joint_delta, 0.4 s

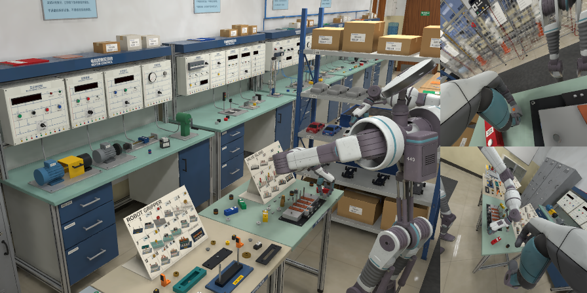R joints 108 74 -96 97 125 -72 -62, 598 -401 384, 0 0 -100, 17 99 0, 22, tips 24 29 133, 25 88 135, 9 54 92. L joints 73 20 -91 81 104 -68 -82, 540 -99 30, 0 1 -100, 71 71 0, 7, tips 21 -37 153, 24 -75 155, 9 -54 84. Torso joints 558. Base. Camera -1105 1653 1169, 81 -49 -34, -52 -86 0

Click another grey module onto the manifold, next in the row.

R501501500503499500502501t500500500i500500500m500499500 L522564502597488549616493t503479494i504521492m500499495 B500500500
